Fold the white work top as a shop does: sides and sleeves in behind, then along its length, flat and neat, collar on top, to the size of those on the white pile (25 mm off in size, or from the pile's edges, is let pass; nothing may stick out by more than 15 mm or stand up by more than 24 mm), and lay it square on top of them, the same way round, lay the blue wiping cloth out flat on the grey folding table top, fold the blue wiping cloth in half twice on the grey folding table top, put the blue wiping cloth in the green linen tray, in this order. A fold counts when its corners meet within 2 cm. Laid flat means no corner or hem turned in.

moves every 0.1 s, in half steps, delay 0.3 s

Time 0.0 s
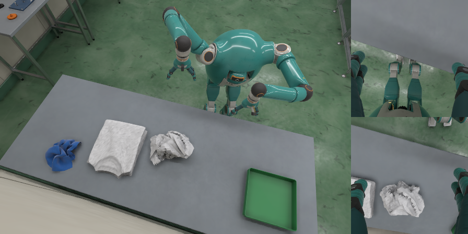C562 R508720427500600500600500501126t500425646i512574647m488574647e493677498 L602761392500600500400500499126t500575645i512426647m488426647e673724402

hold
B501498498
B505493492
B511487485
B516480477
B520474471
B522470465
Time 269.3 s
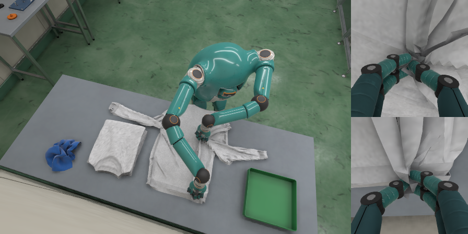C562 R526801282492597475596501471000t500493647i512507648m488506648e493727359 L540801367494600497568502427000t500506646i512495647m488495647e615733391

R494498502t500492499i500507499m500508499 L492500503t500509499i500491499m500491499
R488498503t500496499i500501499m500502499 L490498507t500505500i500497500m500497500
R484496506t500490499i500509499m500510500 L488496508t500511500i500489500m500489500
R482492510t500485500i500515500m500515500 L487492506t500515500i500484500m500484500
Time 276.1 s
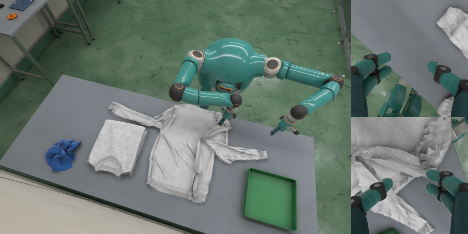C562 R574776387499600500574501568050t500466645i512533646m488533646e502709393 L651776367499600500411500453055t500536645i512465646m488465647e713717412

B491519426
B492517430
B492515436
B493514443
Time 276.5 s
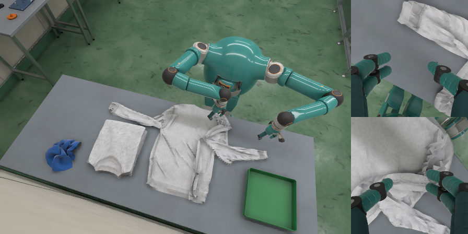C562 R561776396499600500588501548050t500466645i512533646m488533646e493709419 L631776358500600501403500476055t500536645i512465646m488465647e703717387

B494512452
B495510460
B495508469
B497505479
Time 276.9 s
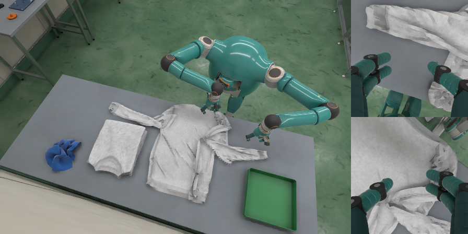C562 R553776405499600500595501531050t500466645i512533646m488533646e490709441 L615776355500600501400500494055t500536645i512465646m488465647e690717369

B499502490
hold
hold
hold
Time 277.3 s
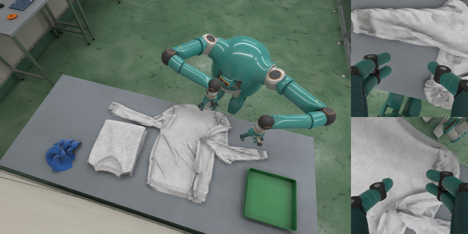C562 R551776409499600501597501523050t500466645i512533646m488533646e491709452 L608776355500600500400500502055t500536645i512465646m488465647e683717362

hold
R516506492500502500500 L514506495500502500500
R535514484500506500500t500501500 L527514489500504500500
R556520472499510503500 L544524483501508502500
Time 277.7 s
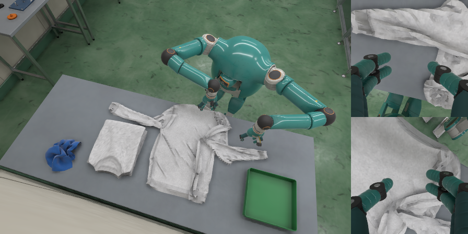C562 R550776409499600501597501523050t500466645i512533646m488533646e491709453 L608776354500600500400500502055t500536645i512465646m488465647e682717361

R570524465499512503500m500499500 L556530476499510503500
R576528463499514503500i500499500 L563534475499510503500
R577530465499514503500i500499500m500500501 L562534477499510503500
R576528466498514501500m500499500 L561532476499510503500
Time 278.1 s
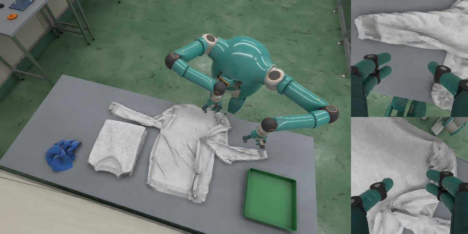C562 R559779405498600501598502518049t500467645i512533646m488533646e496710447 L614780352499600501400499507055t500536645i512465646m488465647e687716364

R573528465497514502500 L561532476501510502500
R571528466498514504500t500501500i500499500 L556532476501510502500
R566530470499512503500 L550530481499510503500
R551532475498510501500 L540530485
